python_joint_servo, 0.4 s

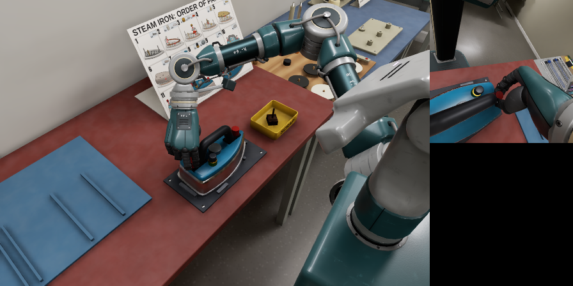R joints 118 44 -118 100 -34 72 97, 443 -86 104, 0 0 -100, -54 84 0, 9, tips 15 30 124, 24 53 126, 7 55 126, -10 43 56, -22 41 51. Torso joints 561. Base. Camera 112 308 707, 38 -57 -72, -83 -56 0
arm.servo_j([2.061, 0.776, -2.064, 1.752, -0.599, 1.249, 1.688])
arm.gripper.move(0.009)
arm.move_thumb(0.015, 0.030, 0.124)
arm.move_index(0.024, 0.053, 0.126)
arm.move_middle(0.007, 0.055, 0.126)
arm.move_ring(-0.010, 0.043, 0.056)
arm.move_little(-0.022, 0.041, 0.051)
torso.move(0.561)
base.move(0.000, 0.000, 0.000)

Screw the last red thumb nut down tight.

arm.servo_j([2.059, 0.776, -2.063, 1.750, -0.598, 1.250, 1.686])
arm.gripper.move(0.000)
arm.move_thumb(0.019, 0.040, 0.122)
arm.move_index(0.023, 0.047, 0.123)
arm.move_middle(0.005, 0.043, 0.120)
arm.move_ring(-0.010, 0.044, 0.055)
arm.move_little(-0.021, 0.040, 0.052)
